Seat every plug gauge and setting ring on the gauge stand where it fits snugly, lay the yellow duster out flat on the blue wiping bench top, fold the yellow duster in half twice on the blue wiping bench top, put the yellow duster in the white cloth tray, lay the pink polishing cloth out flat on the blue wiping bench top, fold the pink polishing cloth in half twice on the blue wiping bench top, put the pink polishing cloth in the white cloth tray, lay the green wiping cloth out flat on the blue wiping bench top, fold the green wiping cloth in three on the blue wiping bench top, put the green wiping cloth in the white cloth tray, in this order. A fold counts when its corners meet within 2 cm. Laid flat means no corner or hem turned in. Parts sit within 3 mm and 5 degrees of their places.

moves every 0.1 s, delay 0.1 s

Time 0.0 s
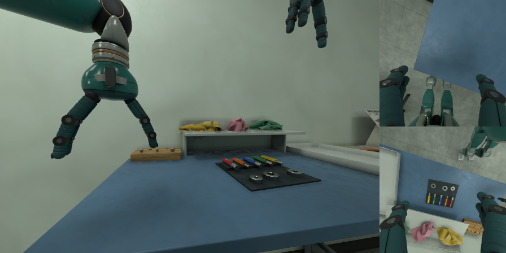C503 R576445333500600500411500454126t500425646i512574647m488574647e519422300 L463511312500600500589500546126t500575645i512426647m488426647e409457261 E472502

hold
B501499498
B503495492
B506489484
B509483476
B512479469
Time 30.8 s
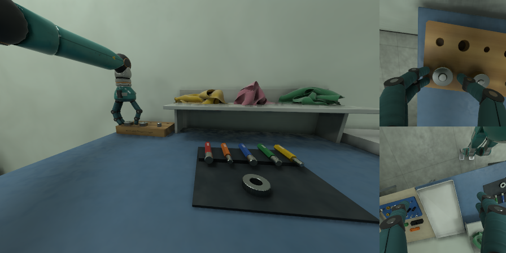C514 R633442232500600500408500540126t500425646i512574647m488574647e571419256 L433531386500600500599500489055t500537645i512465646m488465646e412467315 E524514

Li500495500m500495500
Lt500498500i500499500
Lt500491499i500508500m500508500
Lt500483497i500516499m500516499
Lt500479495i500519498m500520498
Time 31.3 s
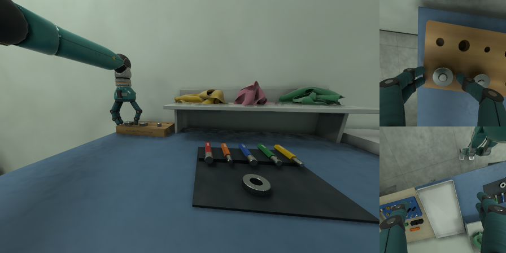C514 R633442232500600500408500540126t500425646i512574647m488574647e571419256 L433531386500600500599500489055t500532645i512461646m488459646e412467315 E524514

Lt500508501i500502501m500504501
Lt500512501i500499501m500502500
L502496501t500515501i500492501m500503500
L502490500t500508501i500493501
L502480496t500501500
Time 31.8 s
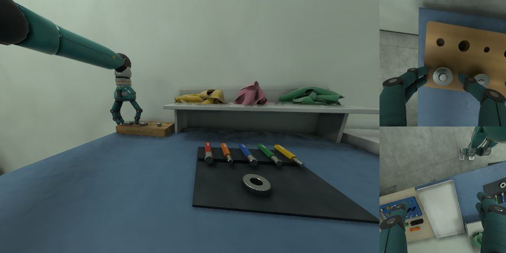C514 R633442232500600500408500540126t500425646i512574647m488574647e571419256 L433530386500600500599500489060t500540645i512464647m488462647e412467315 E524514

L504475489500499500500t500498500i500499500m500500499
L509480475500498500500m500499500
L514489460m500499500
L516496451499498500500
L517498450499497500500
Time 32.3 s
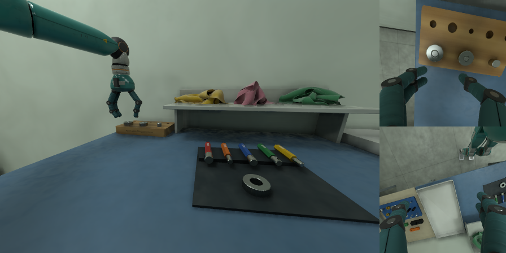C514 R633442232500600500408500540126t500425646i512574647m488574647e571419256 L438521373500600501600500491060t500540646i512462647m488462647e403461309 E524514

L519499451
L521499453499498500500
L523498453499497499500
L526498455
L528500457499498500500
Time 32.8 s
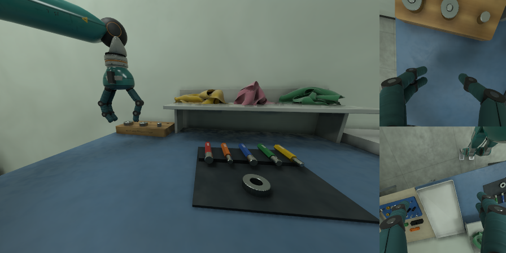C514 R633442232500600500408500540126t500425646i512574647m488574647e571419256 L451519345500600501600500496060t500540646i512462647m488462647e392455299 E524514

L530502460499498500500e506496503
L533503465499498500500
L537503468499498500500
L541502470499498499500
L545501473
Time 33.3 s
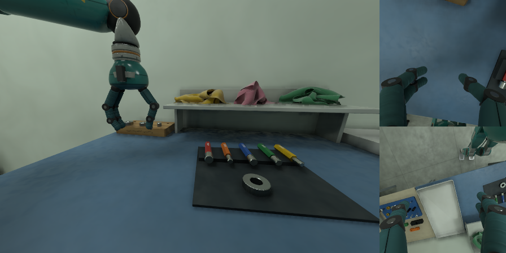C514 R633442232500600500408500540126t500425646i512574647m488574647e571419256 L468520328499600500600501500060t500540646i512462647m488462647e396455303 E524514

L547501477500499500500
L546501479500498500500e541504523
L545501478
L543502476500499500500
L544500477500498500500
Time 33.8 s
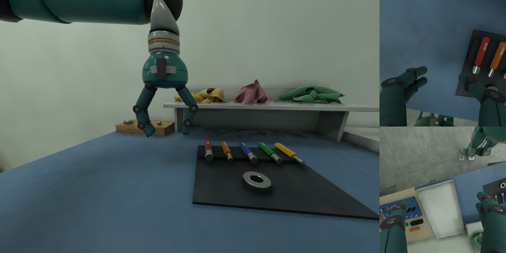C514 R631440232500600500409500541126t500425646i512574647m488574647e570418256 L491519317500600500600500501060t500540646i512462647m488462647e414456317 E524514

L545501478e548501511
L547501478500499499500
L548501477500499499500
L546504475499498500500
L545503477
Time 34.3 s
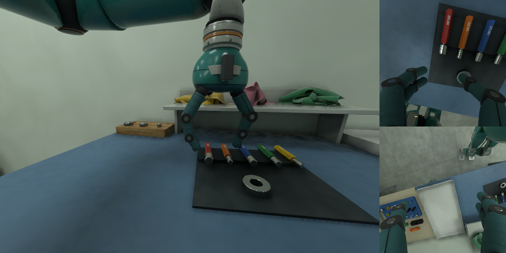C514 R633443232500600500408500540126t500425646i512574647m488574647e571420256 L517522304499600500600501505060t500540646i512462647m488462647e442460321 E524514

L536509481500499499500
L525516487
L513520493
L504520497e506508500
L500519499
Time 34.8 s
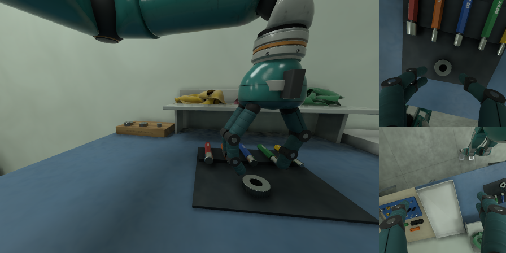C514 R633442232500600500408500540126t500425646i512574647m488574647e571419256 L532529296500600500600500506060t500540646i512462647m488462647e461464320 E524514

L500518500
L500515500
L500513501
hold
L500503501
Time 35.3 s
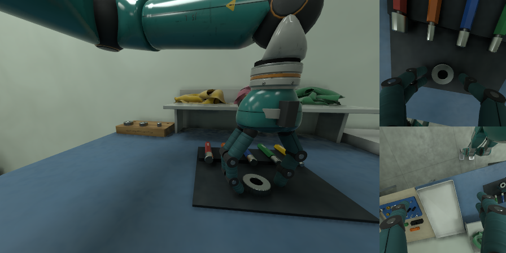C514 R633442232500600500408500540126t500425646i512574647m488574647e571419256 L532537296500600500600500506060t500540646i512462647m488462647e462469321 E524514

L500500500
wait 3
Lt500495500i500505500m500505500
hold
Lt500495500i500505500m500505500
Lt500495500i500505500m500505500
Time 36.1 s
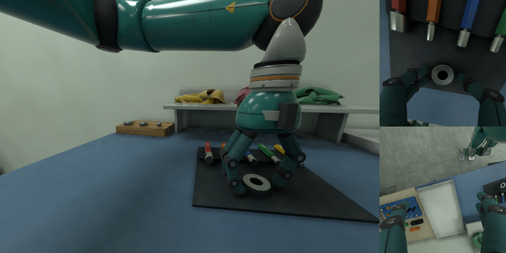C514 R633442232500600500408500540126t500425646i512574647m488574647e571419256 L532537296500600500600500506054t500536646i512465647m488465647e462469321 E524514

Lt500495500i500505500m500505500
Lt500495500i500505500m500505500
Lt500495500i500505500m500505500
Lt500494500i500506500m500505500
Lt500499500i500506500m500505500
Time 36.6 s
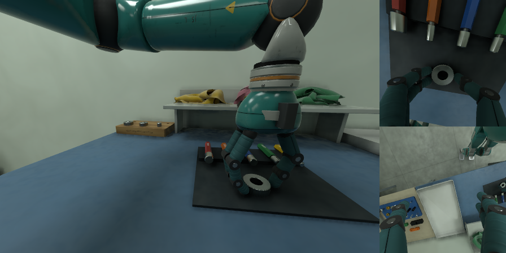C514 R633442232500600500408500540126t500425646i512574647m488574647e571419256 L532537296500600500600500506041t500530646i512472647m488472647e462469321 E524514

Li500501500m500505500
Lm500505500
Lt500493498i500505498m500503499
Lt500485496i500512497m500508498
Lt500482494i500514496m500510496
Lt500483495
L499498501500499500500m500511497
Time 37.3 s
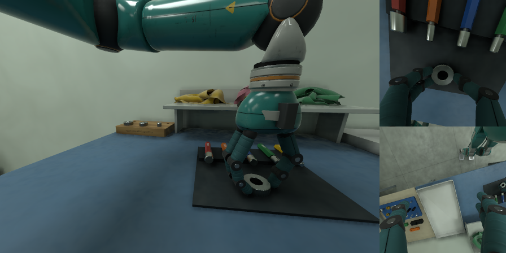C514 R633442232500600500408500540126t500425646i512574647m488574647e571419256 L532537296500600500600500506035t500527645i512474647m488477646e462469321 E524514

L499493501i500514496
L498485502500498500500
L496476503500497500500
L489472508500495500500t500483495i500515496
L479473513500493500500t500481494i500517495m500513496
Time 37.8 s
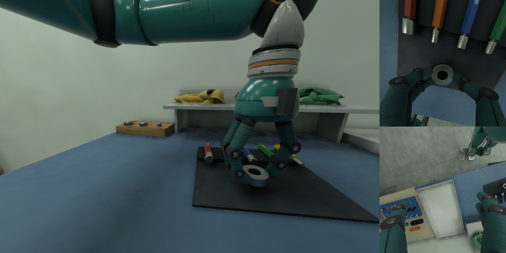C514 R633442232500600500408500540126t500425646i512574647m488574647e571419256 L530530297500600500599500510035t500527645i512474647m488477646e458464321 E524514

L469480519500490500500t500479493i500518495m500515496
L462489523500488500500t500478492i500519494m500515495
L457496524500487501500
L456499525500487501500e452494496
L457499527500487500500
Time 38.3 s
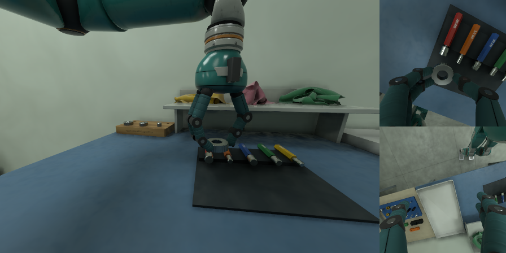C514 R633442232500600500408500540126t500425646i512574647m488574647e571419256 L513523307500600500596500528034t500527645i512474647m488477646e440460321 E524514

L457499528500487500500
L457499527500487501500
L457500525500487501500
L458499524500487500500
L459498523500488500500
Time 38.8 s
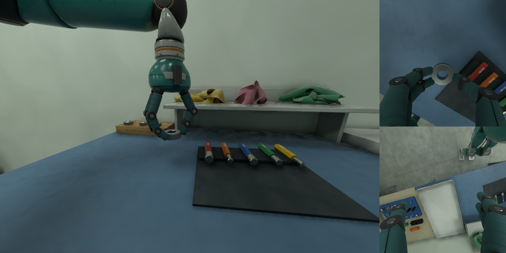C514 R631441232500600500409500541126t500425646i512574647m488574647e570418256 L489521323500600500587500550034t500527645i512474647m488477646e414457317 E524514

L458498524500488501500e469492482
L460497524500487501500
L465497527500487500500
L472497532500488500500
L481499536500490500500
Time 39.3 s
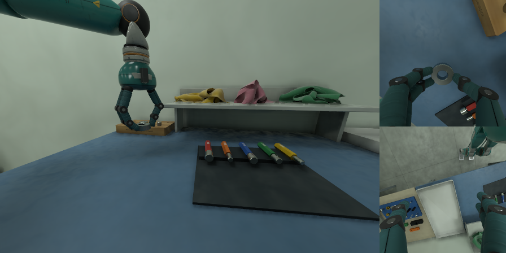C514 R631440232500600500409500541126t500425646i512574647m488574647e570418256 L467519336500600500572500569034t500527645i512474647m488477646e398454308 E524514

L491499539501491501500
L499499540501493501500
L505500539500494500500
L508500538500495500500
L510501538501495500500e528504515
